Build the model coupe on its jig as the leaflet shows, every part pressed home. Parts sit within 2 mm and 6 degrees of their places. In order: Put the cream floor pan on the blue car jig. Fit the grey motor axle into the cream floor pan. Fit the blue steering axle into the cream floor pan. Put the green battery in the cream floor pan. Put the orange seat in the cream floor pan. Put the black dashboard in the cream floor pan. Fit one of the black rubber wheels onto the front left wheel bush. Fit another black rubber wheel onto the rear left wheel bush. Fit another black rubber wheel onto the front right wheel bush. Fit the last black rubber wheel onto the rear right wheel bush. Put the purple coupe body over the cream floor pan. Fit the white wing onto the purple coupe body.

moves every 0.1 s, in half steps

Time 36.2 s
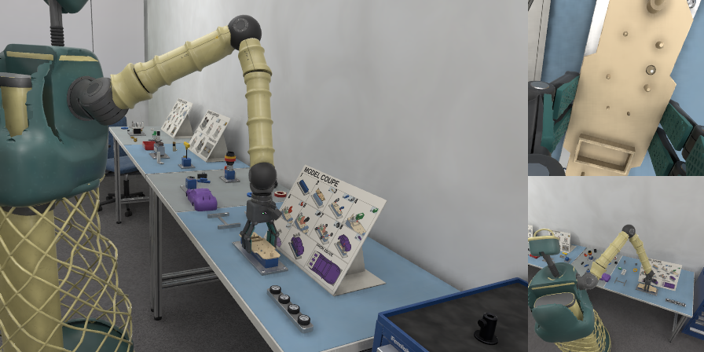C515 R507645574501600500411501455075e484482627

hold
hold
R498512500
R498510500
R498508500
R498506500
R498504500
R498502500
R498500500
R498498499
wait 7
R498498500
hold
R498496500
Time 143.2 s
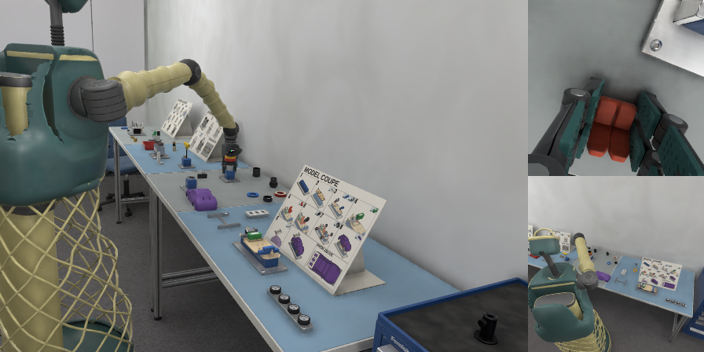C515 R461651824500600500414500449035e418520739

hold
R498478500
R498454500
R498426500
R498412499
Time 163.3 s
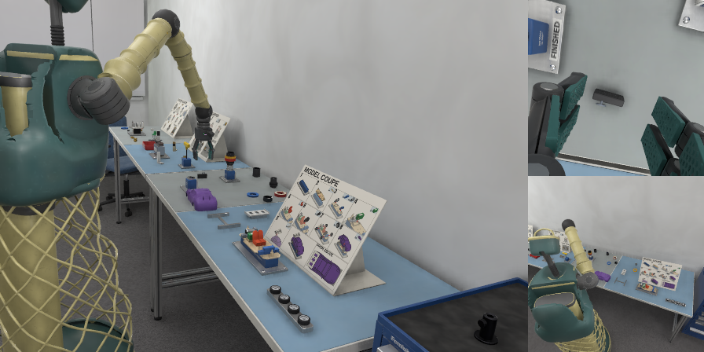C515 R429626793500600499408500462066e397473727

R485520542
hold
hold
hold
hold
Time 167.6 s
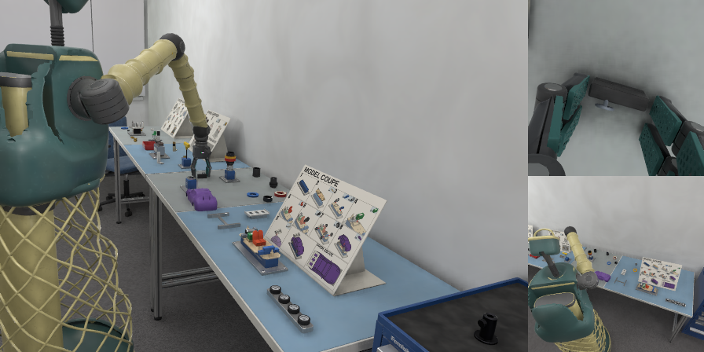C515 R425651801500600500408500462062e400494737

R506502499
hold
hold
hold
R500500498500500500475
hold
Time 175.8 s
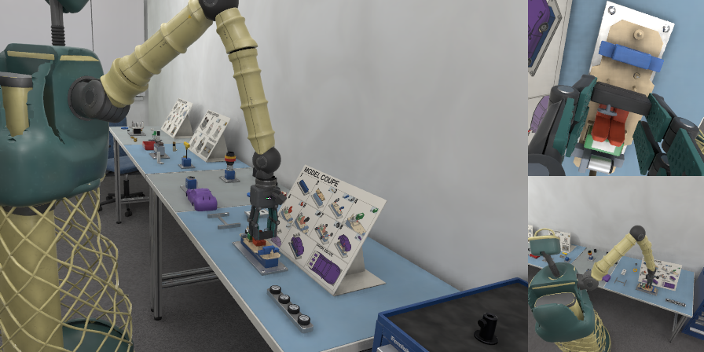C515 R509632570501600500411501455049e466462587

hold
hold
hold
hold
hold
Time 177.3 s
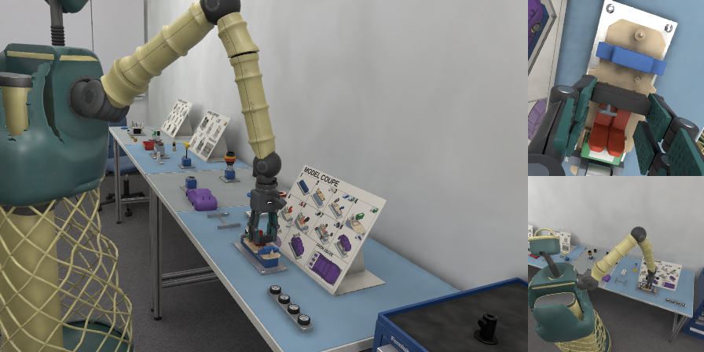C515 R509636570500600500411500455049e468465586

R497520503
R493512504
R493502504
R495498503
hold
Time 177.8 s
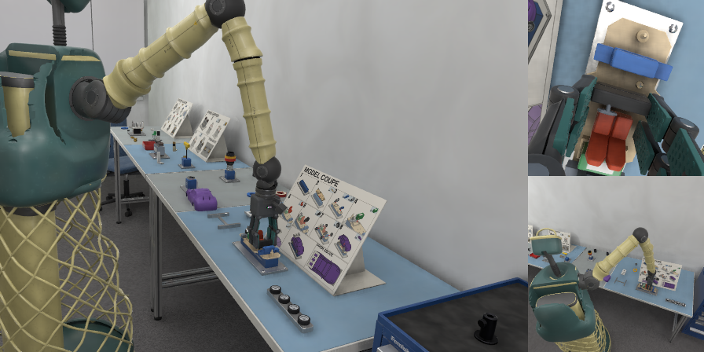C515 R509639570500600500411500455049e469466586

hold
hold
R496498501
hold
hold
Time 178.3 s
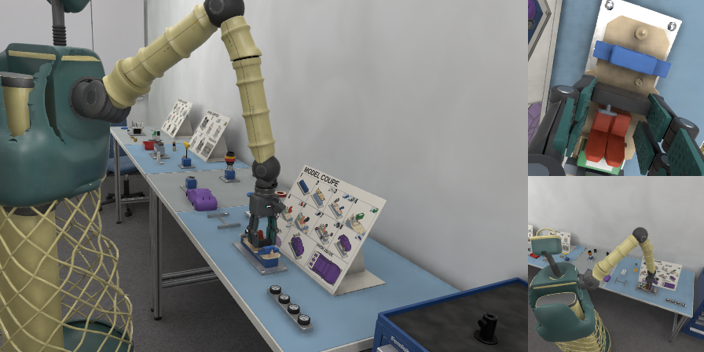C515 R509638570500600500411500455049e469466586

hold
hold
hold
R503504497
R505506497
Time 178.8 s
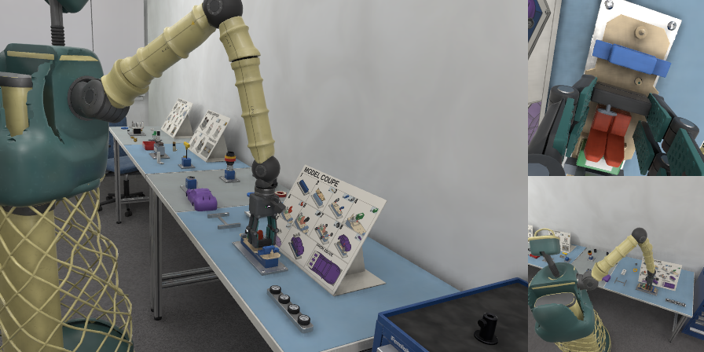C515 R509639570500600500411500455049e470467586

R505506497
hold
hold
hold
R500502500
R499504502
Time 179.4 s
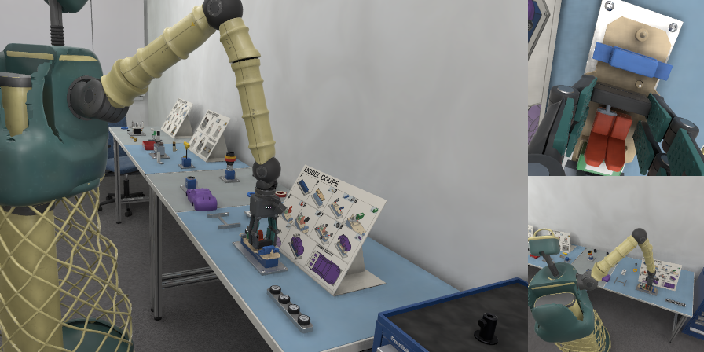C515 R509639570500600500411500455049e470468585

R499506502
R500506500
R500504500
R500504500
R500504500
R500506500
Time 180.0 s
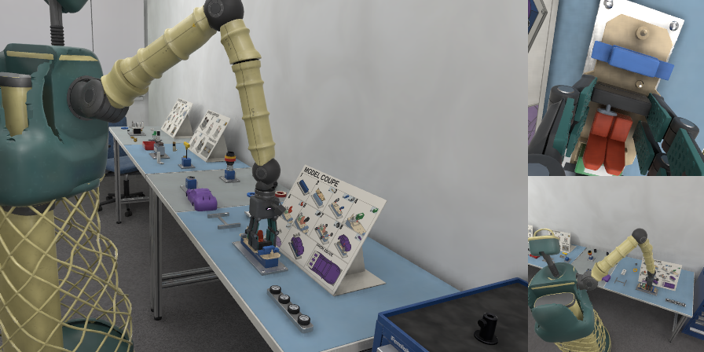C515 R509640570500600499411500455049e471469585

hold
R500508500
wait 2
R500504500
R500500500
R500496500
R500492500
hold
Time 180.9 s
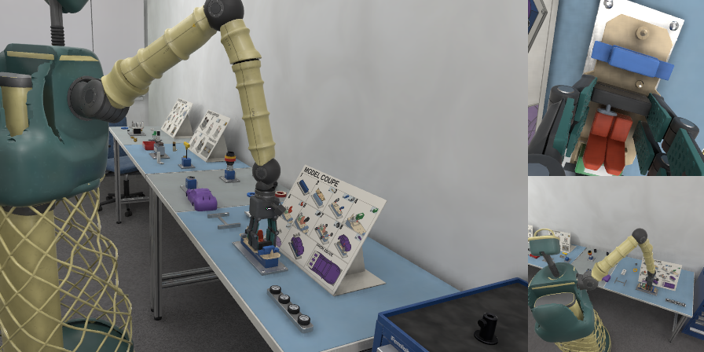C515 R509640570500600500411500455049e471469585

hold
hold
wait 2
R500498500
R500502500500500500514
R500502500500500500513
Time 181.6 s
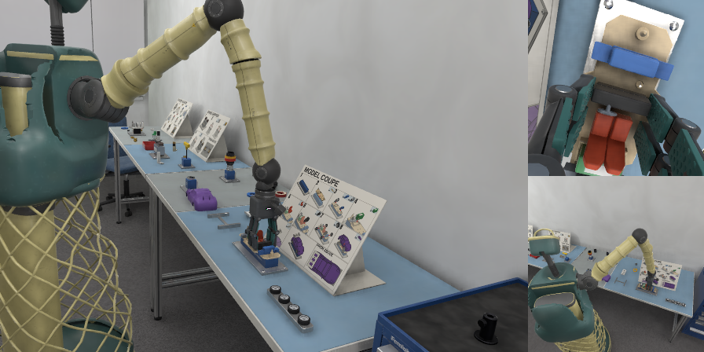C515 R509640570500600500411500455059e471469585

hold
hold
hold
hold
R497494503
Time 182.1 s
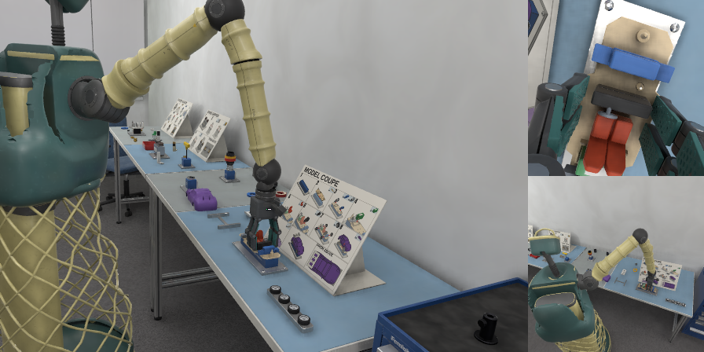C515 R509640570500600500411500455062e471469585

R497482503
R496468501
R496448501
R495432503
R495428503e475458535
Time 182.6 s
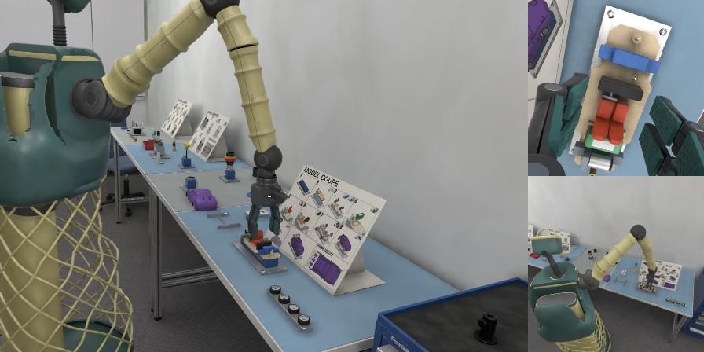C515 R509630570500600500411500455062e464460588

R493438504500500500476e488470544
R497456505
R497474505e506502515
R498490500
hold
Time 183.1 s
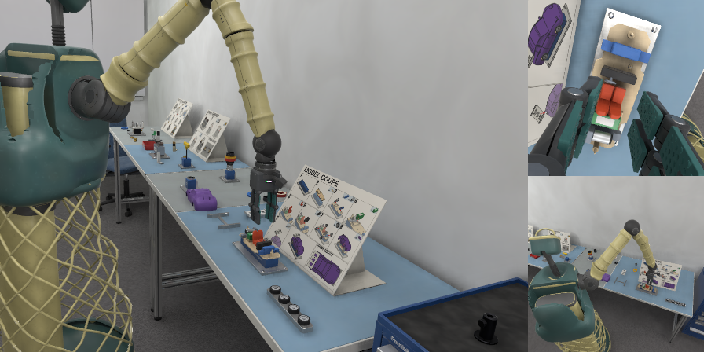C515 R508619571500600500411500455038e460452597

hold
hold
hold
hold
hold
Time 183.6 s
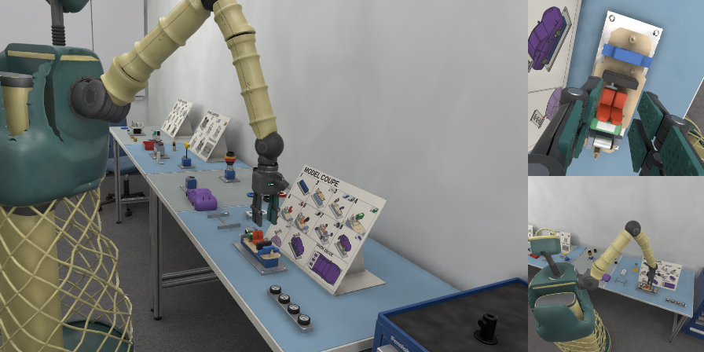C515 R510620570500600500411500455038e462454596

hold
hold
hold
hold
R493494504
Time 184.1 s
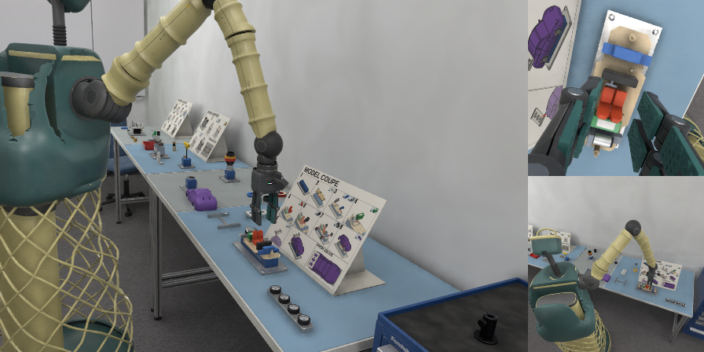C515 R509620570500600500411500455038e460452597

R491494504
R493496504
hold
hold
hold
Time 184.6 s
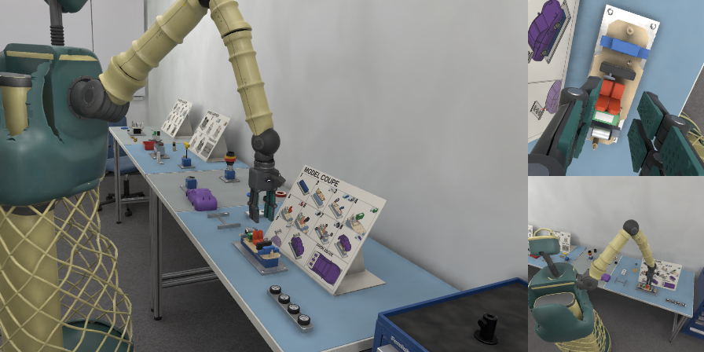C515 R507618571500600500411500455038e461453597

hold
B500500498
B500500487
B500500469
R493494497 B500500454
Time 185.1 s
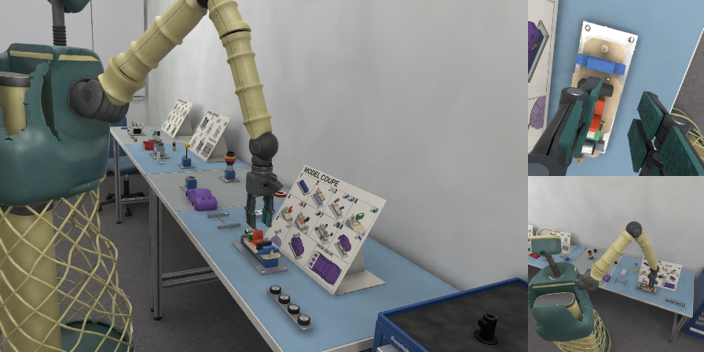C515 R504619558500600500408499461038e459453590

R493496496 B500500445
B500500442
R500500500 B500500447
B500500460
R502500501 B500500477
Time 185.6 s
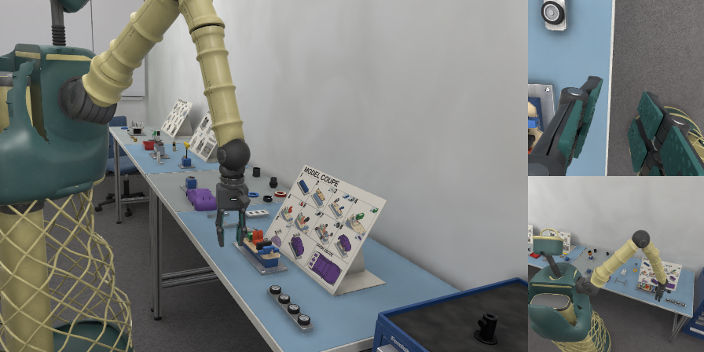C515 R486619524500600500402500479038e447453562

hold
R500498508
R498496509
hold
hold
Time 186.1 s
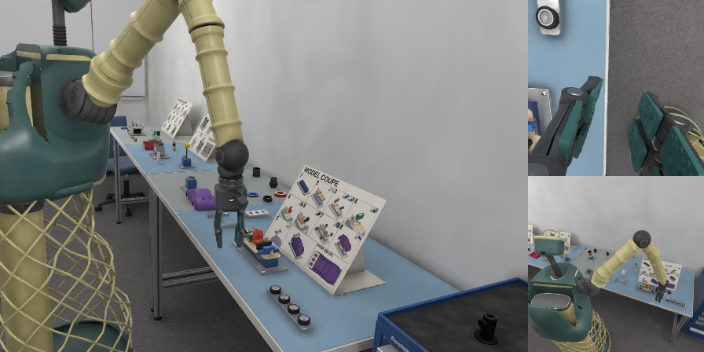C515 R485619523500600500402500479038e446452561

hold
hold
hold
hold
hold
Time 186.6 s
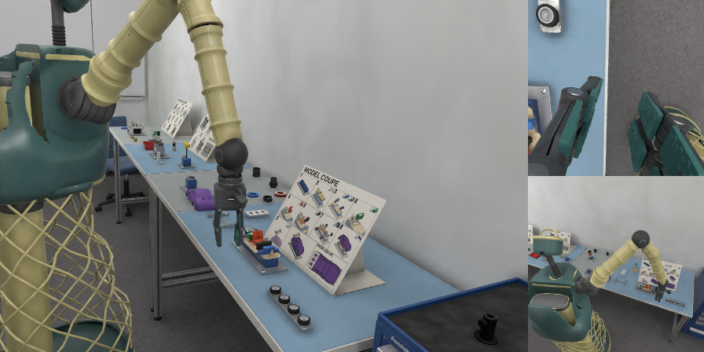C515 R485619524500600500402500479038e446453561

hold
R499500496498498500500
R496500491494496499500
R496502482491494498500
R496506474487490499500
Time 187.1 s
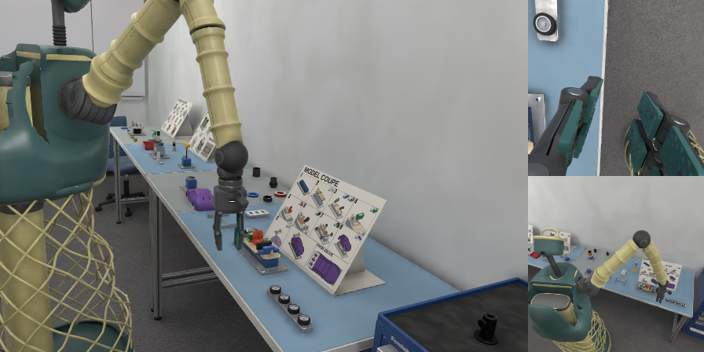C515 R485620520500600495403499475038e447454562

R496508464485488499500
R498510457481486498500
R502510448479482499500
R503512442477478499500
R504512437473474498500
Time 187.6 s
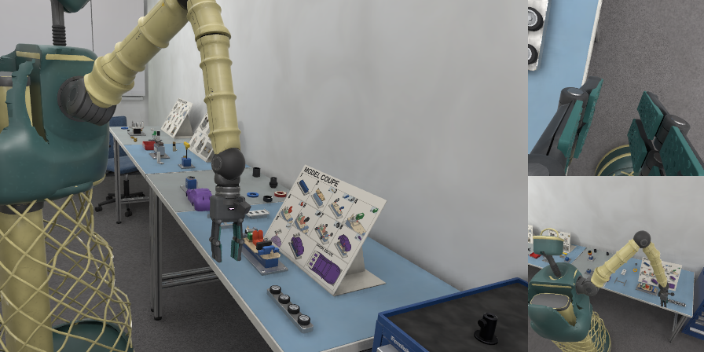C515 R486623506504597477409494459038e454458565

R505508435471472499500
R507502435471468499500
R507498435471464499500
R510498436469462499500e538536520
R515498441469460499500
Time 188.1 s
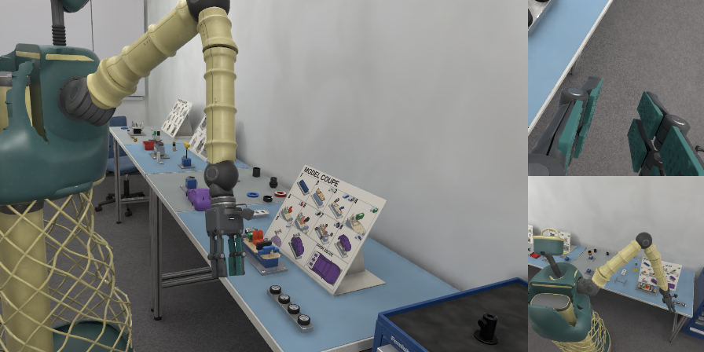C515 R489624488516588455427480435038e462466569

R521498448471456501500e542546523
R522496452473454500500
R521496456474452502500e539552519
R520498464476450504500e542556523
R521502475480448503500e539558518
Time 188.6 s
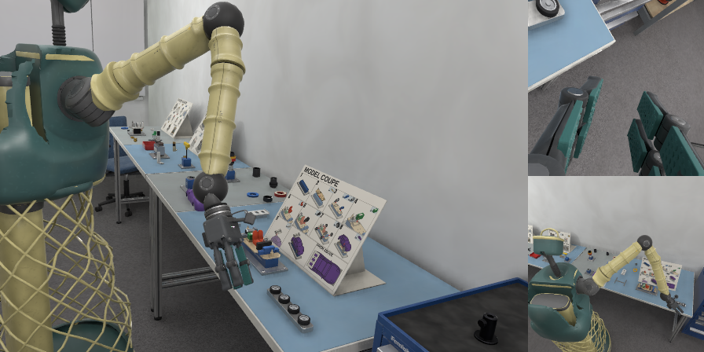C515 R494624476535577447458462417038e472479574

R517504484482446504500e536558512
R512506491485446506500e531558511
R510508500488448503500e529558510
R512516516498450500500e528560504
R511520530506452499500e524560498
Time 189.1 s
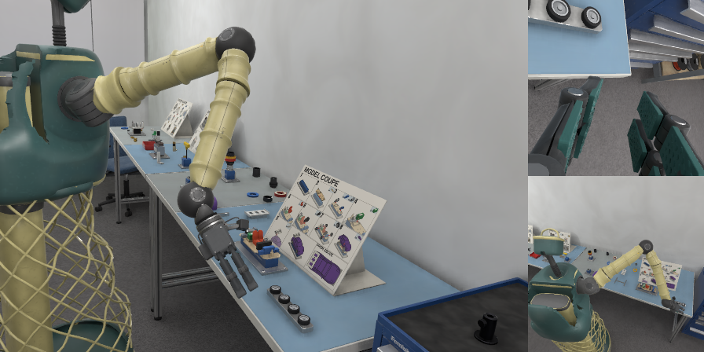C515 R500627476557574465507453412038e481494576

R502524536512456497500e521558495
R491522541516458498500e519558492
R483520543518460500500e516556488
R476516545519464502500e513554487
R467512545521468503500e511554485
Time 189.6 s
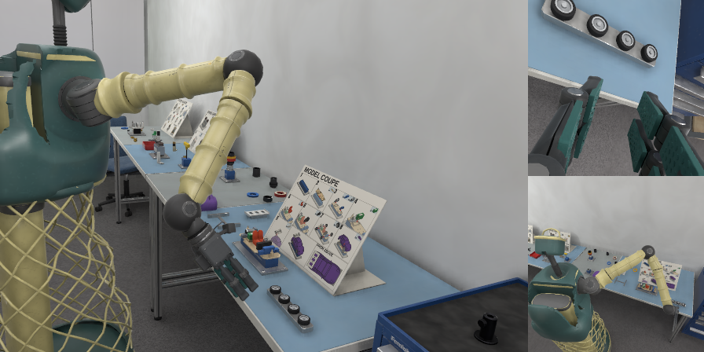C515 R497634486564577500540467414038e486509576

R461510544524470505500e508552482
R465506545526476504500e505546478
R497502550526488498500
R532500556525500494500
R544500557525506492500
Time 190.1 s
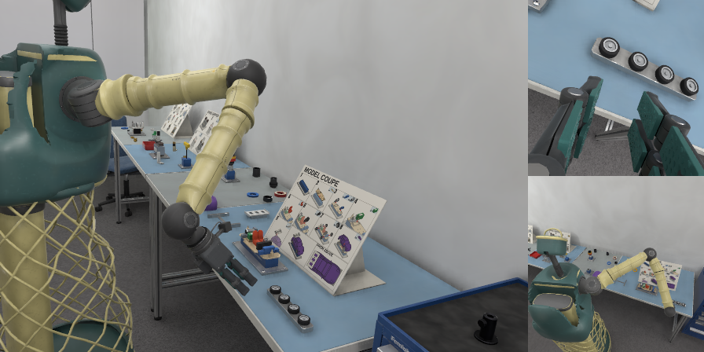C515 R498636499563573525550487414038e487514575

R543496552523506493500e490488474
R535494545519506493500
R530492538515504494500
R524494533513504495500
R518496525510502498500
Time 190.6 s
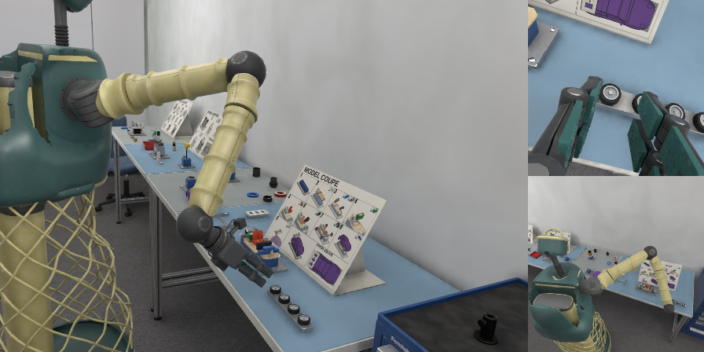C515 R507635509568566532545498410038e485508575

R510498516508500498500e494512466
R504498509
hold
hold
hold
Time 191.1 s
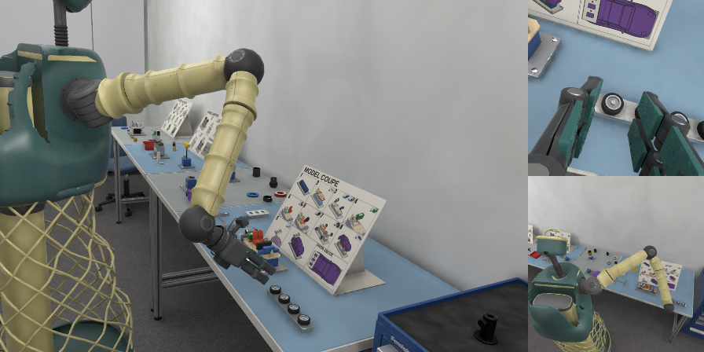C515 R509634510569564534545500411038e485507574

R500504500
hold
R500504498
R501506498
R503510495
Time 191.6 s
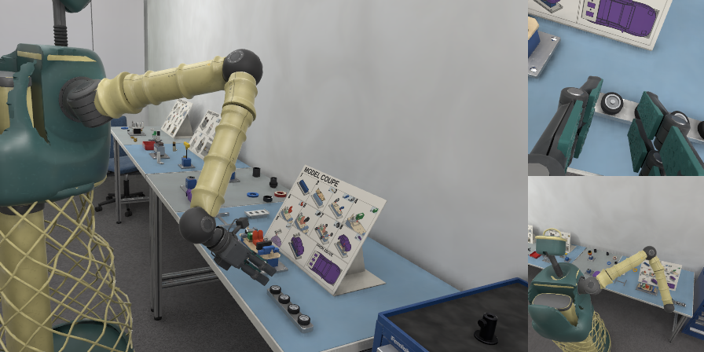C515 R509635510569564534545500411038e485508573

R503508495
hold
hold
hold
hold
R499504502503502493500
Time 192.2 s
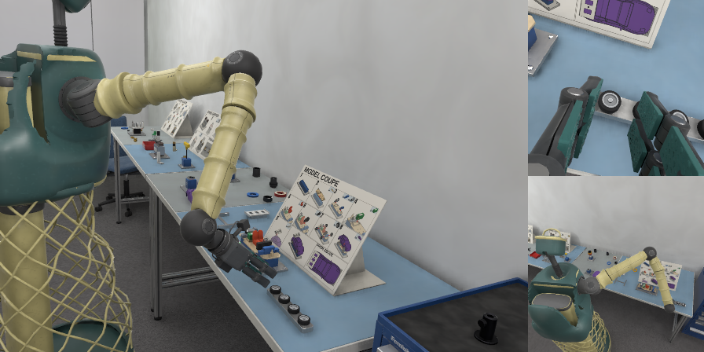C515 R509636509568564534545500411038e485509572

R499508504505502486500
R501512506510500481500
R504514507513500476500
R505516505512500473500
R506516507512500473500
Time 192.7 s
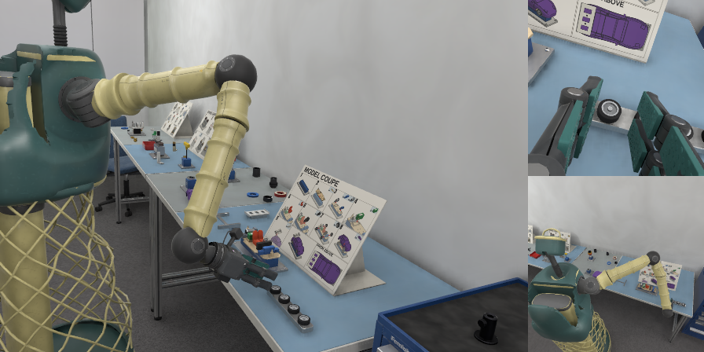C515 R511639510579547539544500410038e481513558

R506516507514500474500
R508516508514500474500
R506514509513500474500
R506510507509500477500
R504508507507500484500
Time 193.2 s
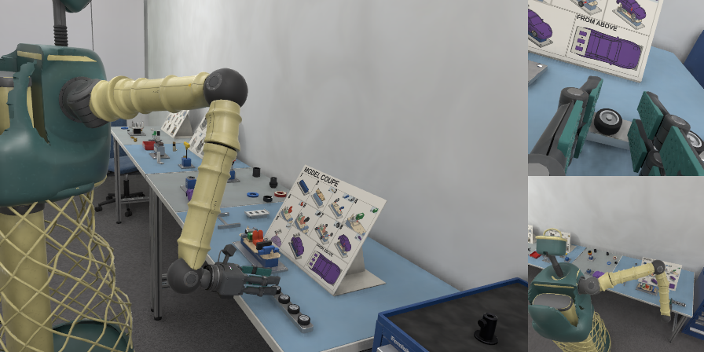C515 R513643512588522543544500410038e475521543

R502504508506500488500
hold
R494496508501500498500
hold
hold
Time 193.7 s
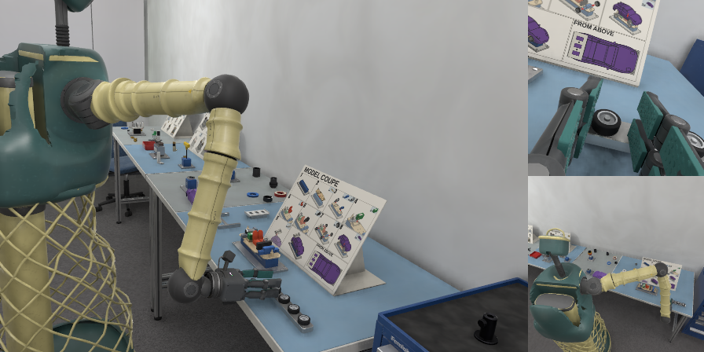C515 R514645512589516543544500410038e474522541

hold
hold
hold
hold
hold
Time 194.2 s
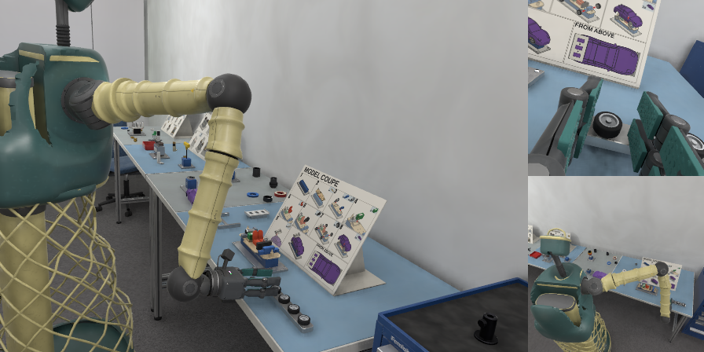C515 R514644512589516543543500410038e475521542

hold
R497502505
R498500509
hold
hold
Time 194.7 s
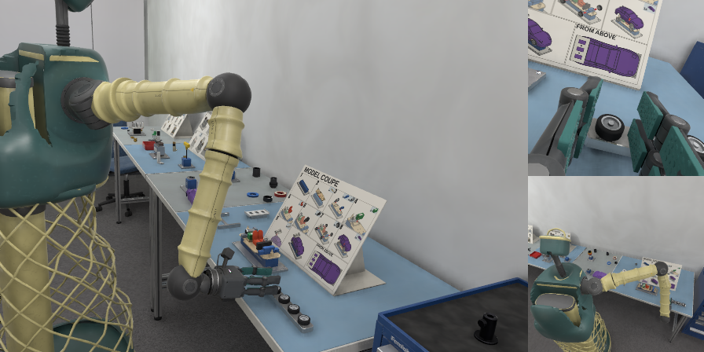C515 R514643513589516543544500410038e475521542

hold
R499504504
R503508505500498500500
R507508504
R508508506500498500500
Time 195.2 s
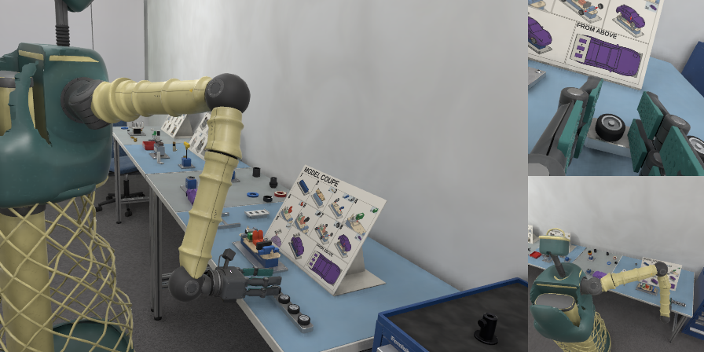C515 R515644513589516544544500410038e474522541

R506510507
R506510507
R503506505
hold
R499502504
hold
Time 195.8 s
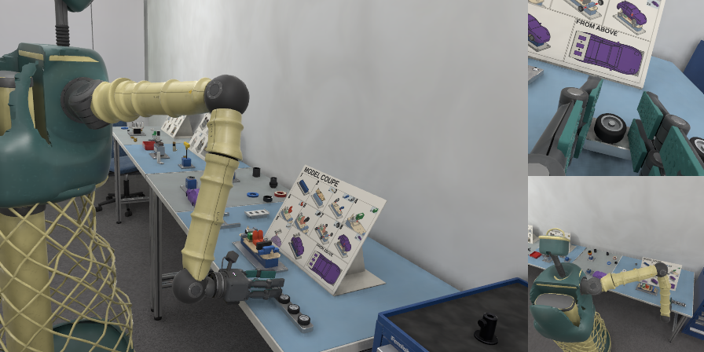C515 R517646514588516544545500410038e474522541

hold
R497502505500500500482
hold
hold
hold
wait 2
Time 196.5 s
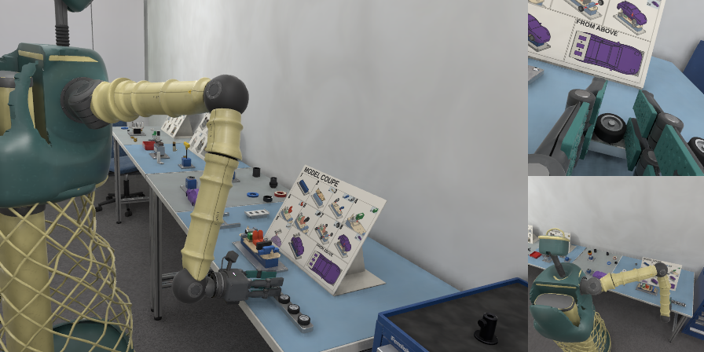C515 R516646514589516544544500410030e474523540

R499496504
R499492504
R499486504
R497482503
R497478505
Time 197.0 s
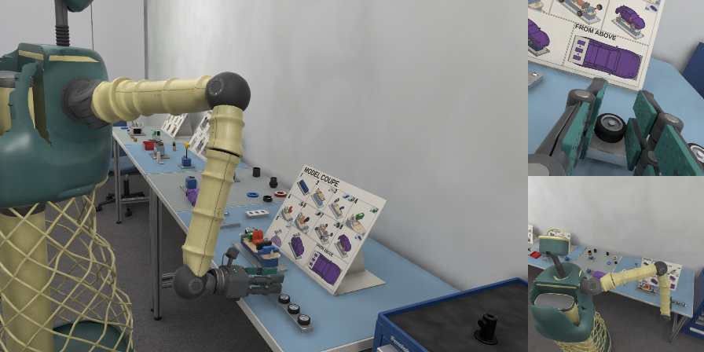C515 R517643514588516544544500410030e475520543

R497478505e488514474
R497484505
R497490503
hold
hold
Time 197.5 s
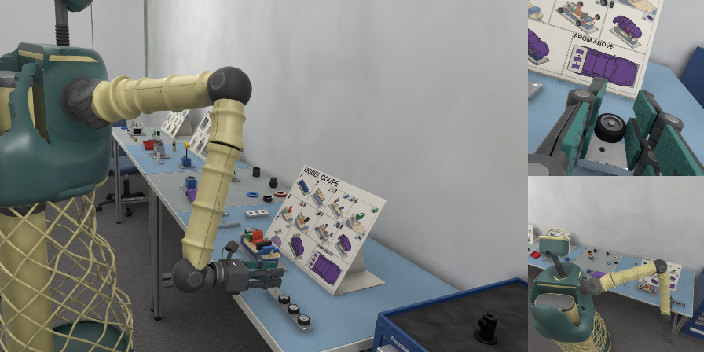C515 R516639514588516544544500410030e475517545

hold
hold
hold
hold
R500502502
hold
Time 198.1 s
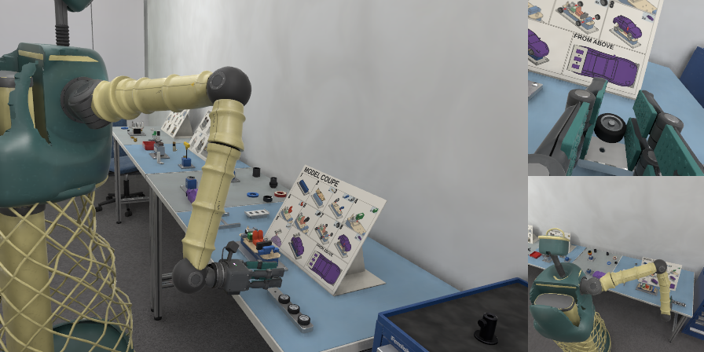C515 R517639514588516544544500410030e475518544

hold
R497500503
hold
R497498505
R493484516497500505500
R487470532495500514500
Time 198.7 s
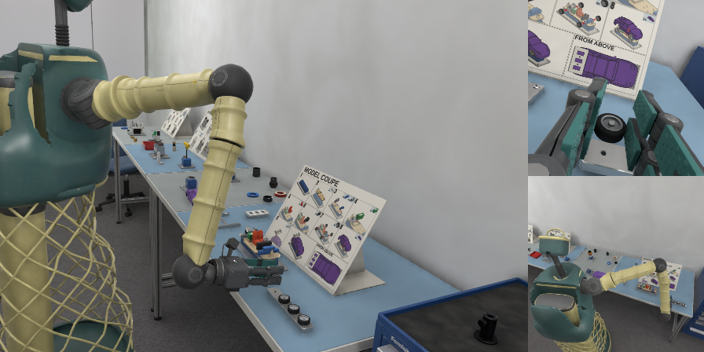C515 R516638515588518543544500410030e476516547

R481462552490500521500
R475462569487498526500
R470472581486498528500
R467482586486500528500
R467490586486500528500
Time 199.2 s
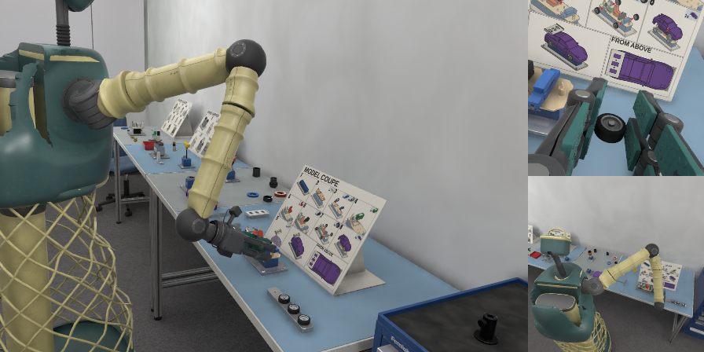C515 R510630532581543539544500410030e482499575

R469494585486498528500
R473496576488498527500
R476498565489498525500
R483500551492498520500
R491504533495500514500
